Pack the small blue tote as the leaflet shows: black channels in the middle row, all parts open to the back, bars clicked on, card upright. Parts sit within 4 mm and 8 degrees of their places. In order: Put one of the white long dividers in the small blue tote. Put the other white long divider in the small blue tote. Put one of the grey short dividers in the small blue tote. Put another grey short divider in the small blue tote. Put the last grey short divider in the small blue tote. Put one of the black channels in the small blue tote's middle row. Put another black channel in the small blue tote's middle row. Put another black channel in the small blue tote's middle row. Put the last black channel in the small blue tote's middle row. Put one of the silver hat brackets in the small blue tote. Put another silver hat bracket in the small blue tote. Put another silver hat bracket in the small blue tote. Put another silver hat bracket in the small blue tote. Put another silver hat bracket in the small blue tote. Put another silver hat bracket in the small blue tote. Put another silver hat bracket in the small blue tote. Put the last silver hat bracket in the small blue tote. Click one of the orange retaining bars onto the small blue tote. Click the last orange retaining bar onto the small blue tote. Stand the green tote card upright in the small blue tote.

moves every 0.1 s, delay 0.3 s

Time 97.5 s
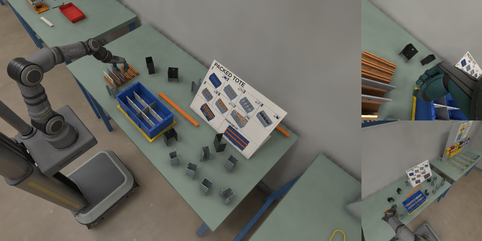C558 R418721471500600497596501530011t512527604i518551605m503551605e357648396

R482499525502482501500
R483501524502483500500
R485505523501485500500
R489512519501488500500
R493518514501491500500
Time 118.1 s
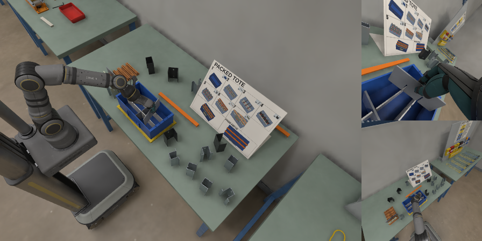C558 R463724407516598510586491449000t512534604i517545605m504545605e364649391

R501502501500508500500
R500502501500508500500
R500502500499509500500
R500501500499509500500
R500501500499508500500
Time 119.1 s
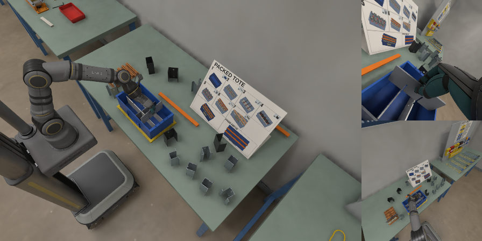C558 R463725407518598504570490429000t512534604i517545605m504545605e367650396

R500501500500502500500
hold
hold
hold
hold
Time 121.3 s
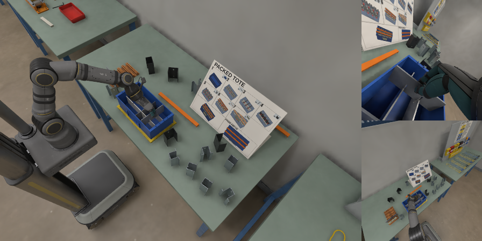C558 R463732407518598503564491424000t512534604i517545605m504545605e371652400

R500504500
hold
R500501500
hold
hold
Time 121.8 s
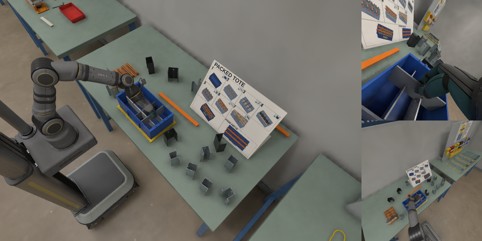C558 R463734407518598503564491424000t512534604i517545605m504545605e371653400

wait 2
R501501500
R501503500
R500504500
R500504500
R500504501
R500505501
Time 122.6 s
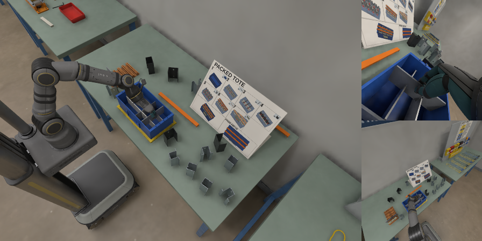C558 R463735407518598503564491424000t512534604i517545605m504545605e371653401

R500505500
R500506499
R500506499
R501506500
R500505500
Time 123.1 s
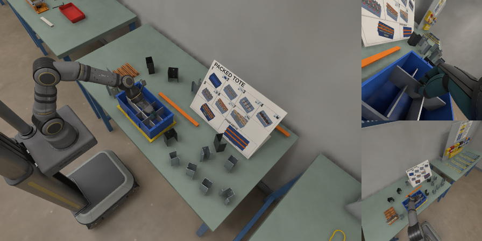C558 R463737407518598503564491424000t512534604i517545605m504545605e372653401

R500504500
R500505500
R500505500
R500505500
R500505500
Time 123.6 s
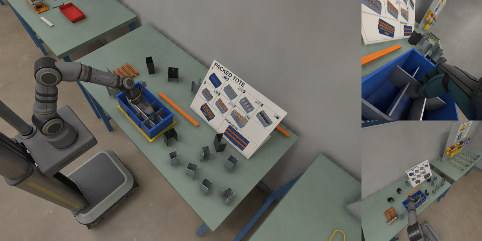C558 R463740407518598503564491424000t512534604i517545605m504545605e373654402

R500505500
R500505500
R500504500
R500503500
R500503500
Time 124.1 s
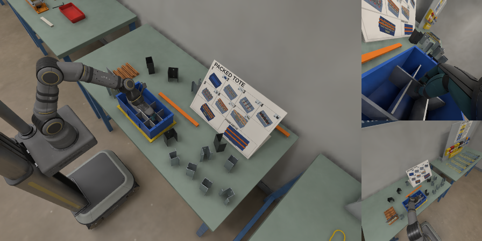C558 R463742407518598503564491424000t512534604i517545605m504545605e374655403

hold
R500503500
hold
R501500500
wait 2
R500500500
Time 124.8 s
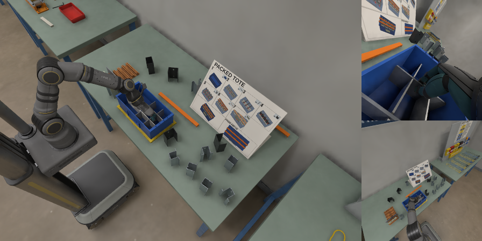C558 R463743407518598503564491424000t512534604i517545605m504545605e374655404

hold
hold
hold
Rt501511496
Rt501505499i500496499m500498499
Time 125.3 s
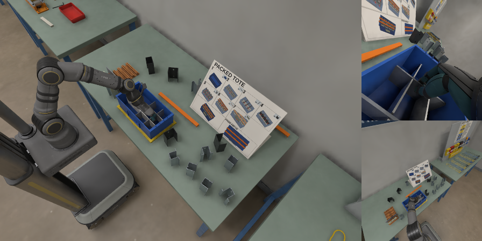C558 R463743407518598503564491424000t512534604i517545605m504545605e374655404

Rt500499500i500501500m500501500
hold
Rt500499500i500502500m500502500
Rt500498500i500502500m500502500
Rt500496500i500504500m500504500
hold
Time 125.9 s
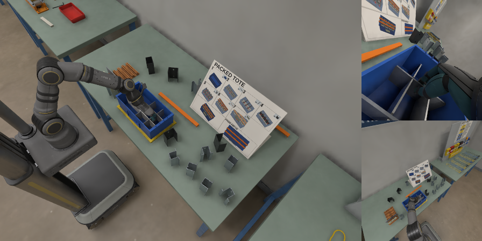C558 R463743407518598503564491424002t512532604i517546606m503547605e374655404

Rt500497500i500504500
Ri501502500
Rt501498500m500501500
hold
hold
hold
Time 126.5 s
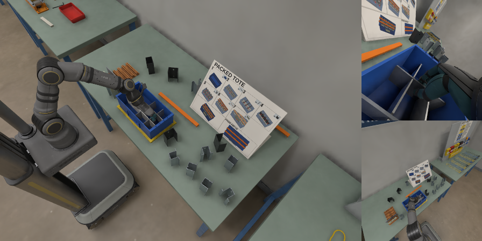C558 R463743407518598503564491424010t512528604i517551605m503551605e374655404

R501499499
R501497499
R501494499
R500491500
R500489500
R501487501
R500487501
R500487501
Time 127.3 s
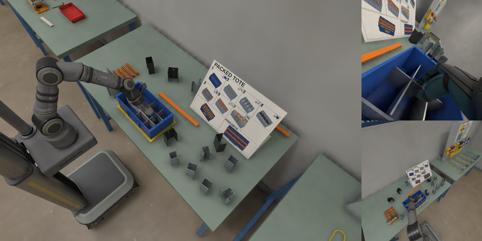C558 R463741407518598503564491424012t513527604i518551605m503552605e374654403

R499491500
hold
hold
hold
R501497500
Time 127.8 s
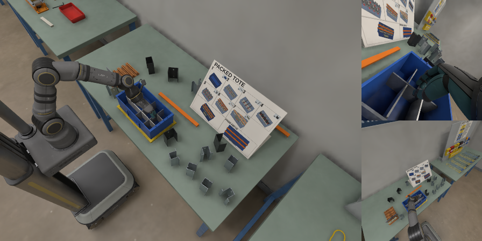C558 R463736407518598503564491424012t513527604i518551605m503552605e372653401

R501493500
R501487499
R500482499
R500477500499499500500
R498474502
R495474507499496500500
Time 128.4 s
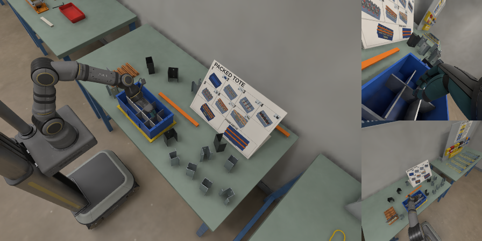C558 R463734407518598503564491424012t513527604i518551605m503552605e371652400

R490478512499493500500
R484486518499488501500
R480494523498485501500
R478499527498483501500
R477501529498483501500
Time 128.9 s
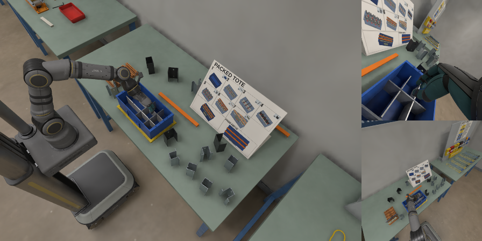C558 R461723409518598503567490427012t513527604i518551605m503552605e366650396

R476501531498483502500
R476501531498483502500
R477501530498483502500
R477500528498483502500
R476500527498483502500
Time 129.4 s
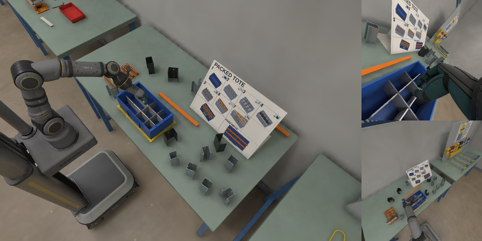C558 R452722419516599504581489443012t513527604i518551605m503552605e360648392

R476499527499482502500
R476499527499482502500
R477498527498483502500
R477498528498483501500
R478497528498483501500
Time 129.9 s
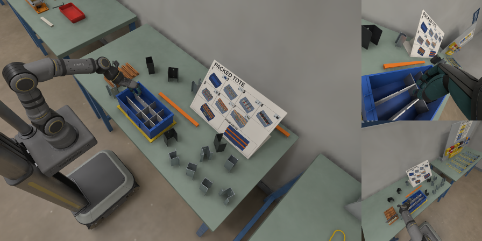C558 R440722433512599504595490469012t513527604i518551605m503552605e356647388

R478499528499483502500
R478501529498483502500
R477503530498482502500
R477503530498482501500
R478501530499482502500
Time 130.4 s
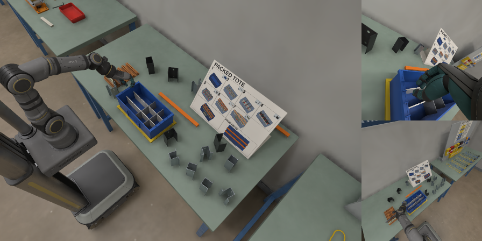C558 R430721446509599504600491495012t513527604i518551605m503552605e353647386

R478499529498483502500
R477499529498483502500
R476499529498483501500
R476498529499482501500
R476497530499483502500
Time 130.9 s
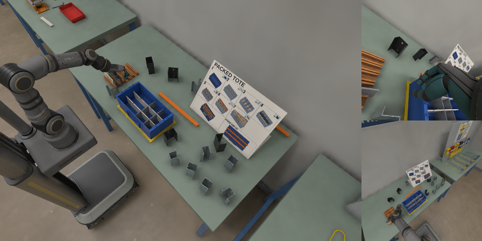C558 R421722458506600504598494520012t513527604i518551605m503552605e353647388

R476498530499483502500
R476499530498483502500
R477501529498483501500
R479504527498484501500
R483512521499487501500
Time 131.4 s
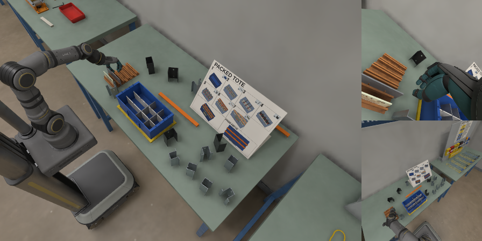C558 R410721471503600502589496545012t513527604i518551605m503552605e353647391

R487519515499491501500
R493525508500495501500
R497527504
R500525501
R501520500
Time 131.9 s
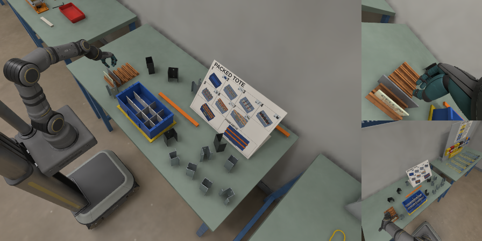C558 R400725483502600499576499565012t513527604i518551605m503552605e355648396

R501514499
R500509499
R500504499
hold
hold
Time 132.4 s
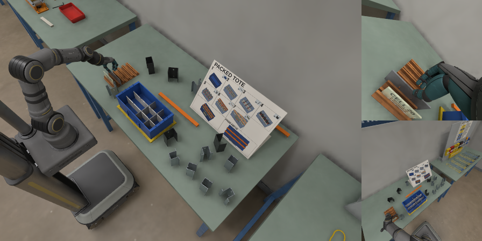C558 R399735484501600499574500567012t513527604i518551605m503552605e356649401

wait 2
R501501500
R501503500
R501506500
R501508499
R502511499
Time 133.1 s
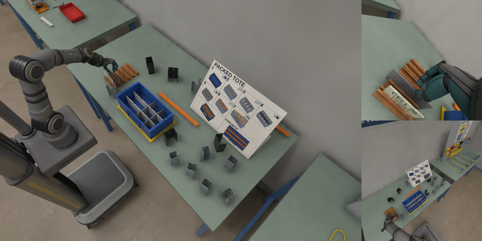C558 R399736484501600499574500567012t513527604i518551605m503552605e356649401

R502512499501500501500
R502512500
R501510500
R501507500
R501505500
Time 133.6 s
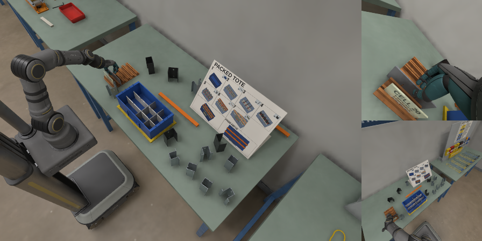C558 R399740484501600499575500567012t513527604i518551605m503552605e357650403

hold
hold
hold
Rt500503500i500497500m500498500
Rt500505500i500495500m500496500
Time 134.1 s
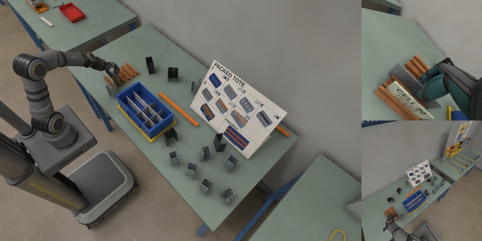C558 R399743484500600500575500567012t513527604i518551605m503552605e357651405

Ri500494500m500496500
Rt500505500i500494500m500495500
Rt500504500i500494500m500495500
Rt500505500m500495500
Rt500503499m500500499
Rt501510496i499494497m500499498
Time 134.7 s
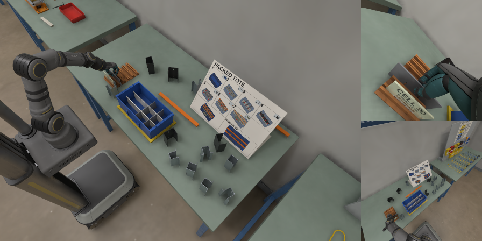C558 R399743484500600500575500567002t513531605i518546606m503547605e357651405

Rt502516493i499491496m500498498
Rt502518492i499489495m500496498
Rt502518493m500495499
hold
R500499499m501497499
R500498499
R500496499
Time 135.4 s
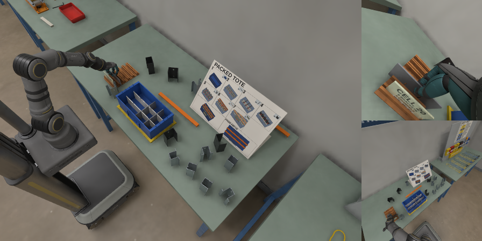C558 R399743484500600500575500567000t513532604i518542605m503544604e357651405

R501493500
R501490500
R501488499
R500487499
R500487499
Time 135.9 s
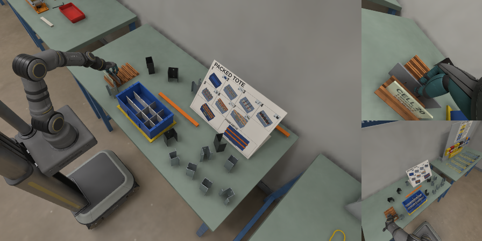C558 R399742484500600500575500567000t513533604i519543606m504544605e357651404

R500486500i498488495m500495497
R501486499
R501487500
R501491500
R500495500
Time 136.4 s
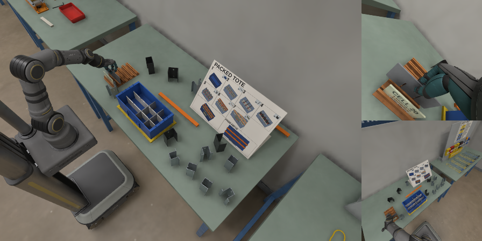C558 R399737484500600500575500567000t513533604i519543606m504545605e357650401

hold
hold
hold
R501497500
R502494500
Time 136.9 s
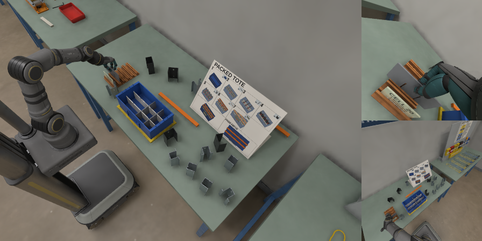C558 R399733484500600500575500567000t513533604i518543606m504544605e356649400

R502490500500501500500
R501487500500502500500
R501482500500504500500
R500477500500504500500
R501471500500505500500
R502468499500505500500
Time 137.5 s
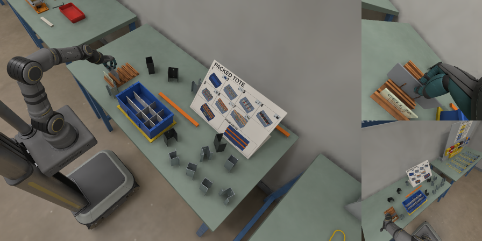C558 R399730484500600500575500566000t513533604i518543606m504544605e356649399

R503467497500507500500
R504469494500509500500
R508474489500511499500
R512479485500512499500
R516486479500513499500
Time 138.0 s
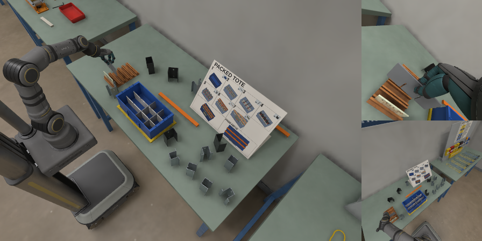C558 R400718483500600500580500560000t513533604i518543606m504544605e354648395

R519491475500515499500
R522496471500516499500
R524498470500517499500
R525499470500517499500
R525499470500517499500
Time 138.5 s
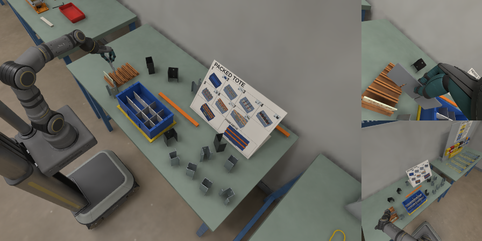C558 R404710476502600500590498544000t513533604i518543606m504544605e353647391

R524499470500517499500
R523499470499517499500
R524499469499517499500
R525500469500517499500
R525501468500517499500
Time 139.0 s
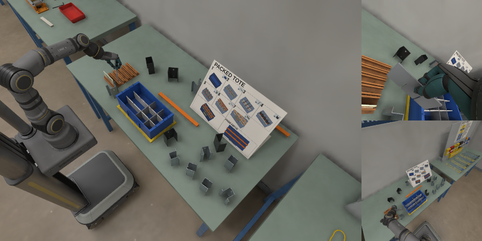C558 R415709463503600500598497519000t513533604i518543606m504544605e352647387

R524502468500517499500
R525501468500517498500
R525500469500517498500
R525500469500517499500
R525500470500517499500
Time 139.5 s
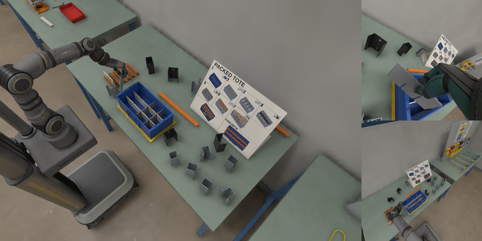C558 R425709449504600499600496493000t513533604i518543606m504544605e352647386

R522501473500515499500
R519504479499512499500
R513508486499508499500
R509513493500505500500
R504515497t503517493m500494497
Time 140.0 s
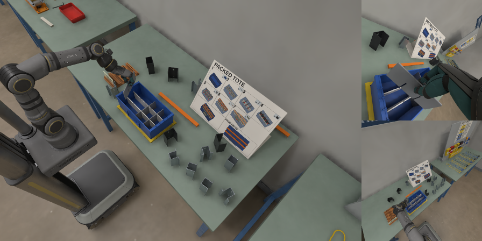C558 R436709436506600498595494468000t513533604i518543606m504544605e354647387

R502515500500501500500
R500512501
R500508501
hold
hold
